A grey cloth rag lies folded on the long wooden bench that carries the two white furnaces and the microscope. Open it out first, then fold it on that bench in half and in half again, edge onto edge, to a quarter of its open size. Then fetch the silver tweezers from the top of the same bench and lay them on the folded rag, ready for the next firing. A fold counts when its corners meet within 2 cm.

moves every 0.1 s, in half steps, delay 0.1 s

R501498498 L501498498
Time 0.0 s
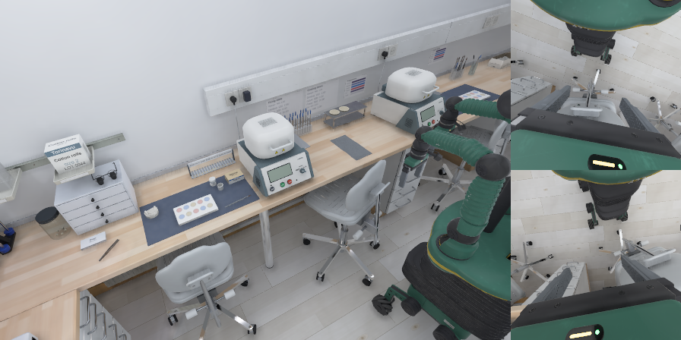C539 R720736553500600500416500446110e764663489 L668744508500600500416500446110e686663433

R501494498 L501494498
R500486497e500488500 L501486498e500488500
R500474497e500476500 L500474497e500476500
R501464498e500464500 L500464497e500464500
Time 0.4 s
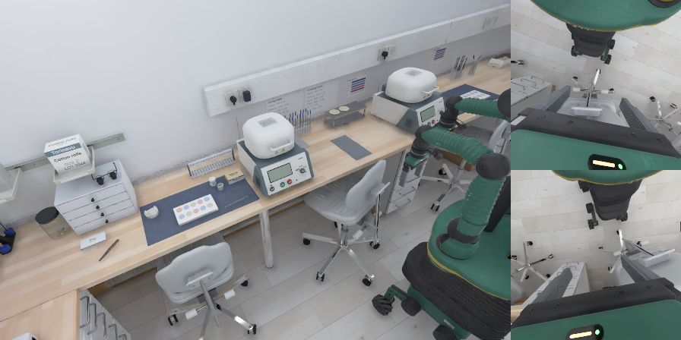C539 R720734553500600500416500446110e764663489 L668742509500600500416500446110e686662433

R501454498e500460500 L501454498e500460500
R500446497e500458500 L501446498e500458500
R500446497e500458500 L501448498e500458500
R501452498e500458500 L500454497e500458500
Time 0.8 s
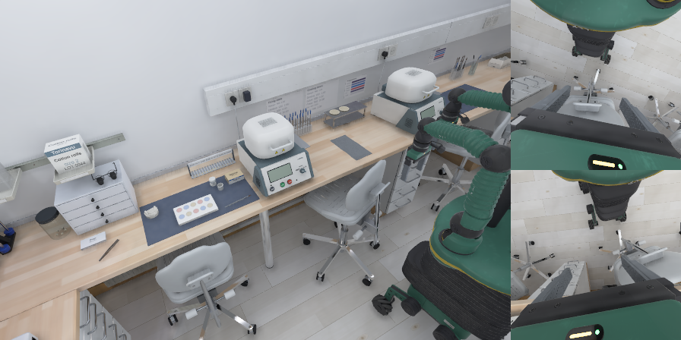C539 R720724553500600500416500446110e764654489 L668732508500600500416500446110e686654433

R501458498e499458502 L500458497e499458502
R500458497e499458502 L501456498e499458502
R500456497e500458500 L501454498e500458500
R501454498e500458500 L500454497e500458500
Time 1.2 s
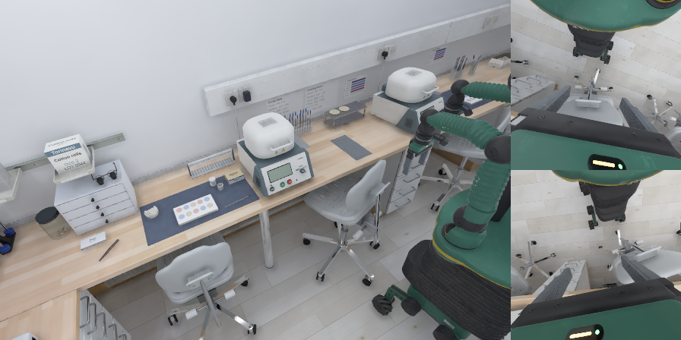C539 R720715553500600500416500446110e764645489 L668723508500600500416500446110e686645433

R501454498e500458500 L500456497e500458500
R501454498e499458502 L501456498e500458500
R501456498e499458502 L501456498e500458500
R500458497e500458500 L501456498e500458500
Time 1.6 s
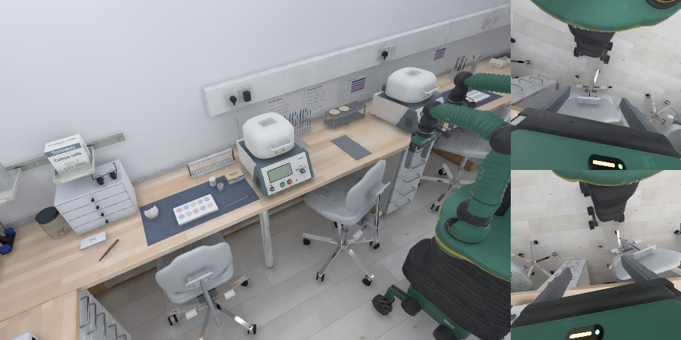C539 R720706554500600500416500446110e764636489 L668714508500600500416500446110e686635433

R500456497e500458500 L500456497e500458500
R500456497e500458500 L500456497e500458500
R500456497e500458500 L501456498e500458500
R501456498e500458500 L501458498e499458502
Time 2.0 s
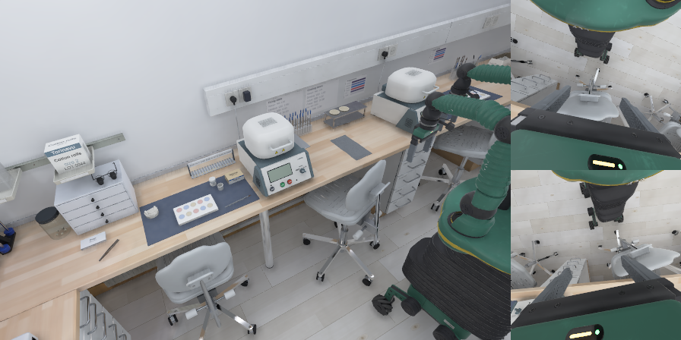C539 R720697553500600500416500446110e764627489 L668704508500600500416500446110e686626433

R501460498e499458502 L500460497e499458502
R501468498e499458502 L500468497e500458503
R501478498e499470502 L501478498e500470503
R500488497
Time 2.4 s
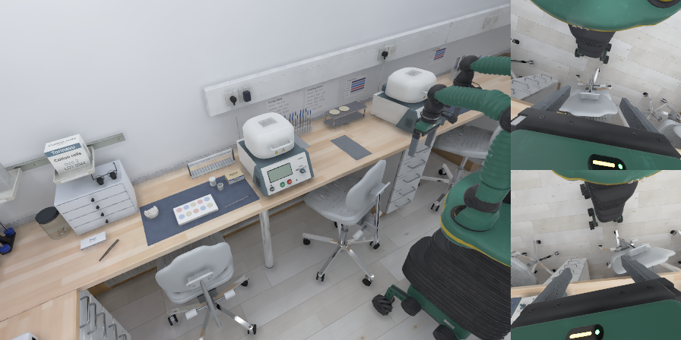C539 R720689554500600500416500446110e764617489 L668697508500600500416500446110e686617433

hold
hold
hold
B500499499
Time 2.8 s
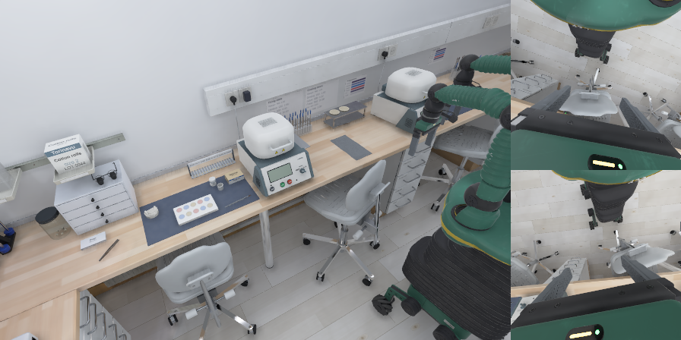C539 R720689554500600500416500446110e764616489 L668697509500600500416500446110e686616433

B502492496
B506478489
B510464481
B512453476
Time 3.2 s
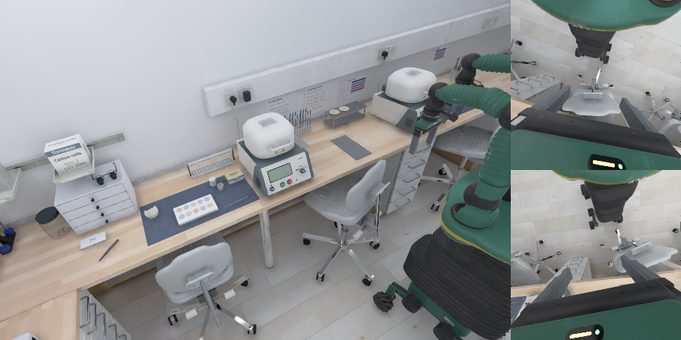C539 R724688557501600501415501448110e768616492 L672697513501600501415501448110e688616438

B513448473
R516500506 B512450474
B511457477
B509469482
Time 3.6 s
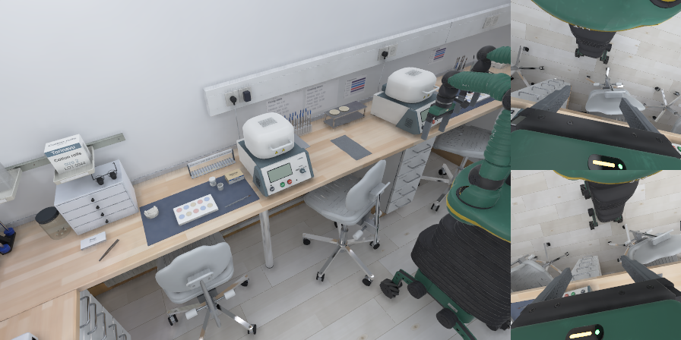C539 R754689577499600499411499455110e788616506 L698697538499600499411499455110e704616458

B505484490
B504496497
B511500500
B524500500
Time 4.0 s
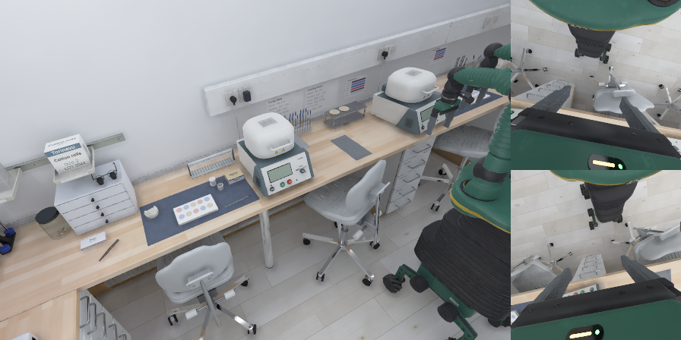C539 R761689581500600500410500457110e795616511 L703696543500600500410500457110e710615465

B536499500
B545498500
B553498500
L505498504 B559498500
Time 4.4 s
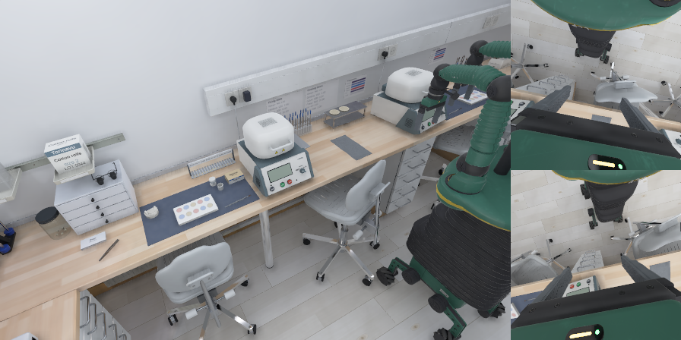C539 R752689597500600500410500457110e789616525 L695697559500600500410500457110e704616480

B561499499
B561499499
B558500500
B552500500
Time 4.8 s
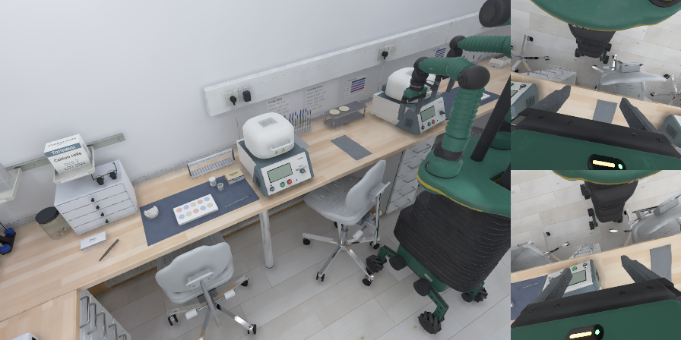C539 R742689622500600500409500458110e778616549 L684697584500600500409500457110e693616504

B544499499
B534499499
B521500500
B509500500
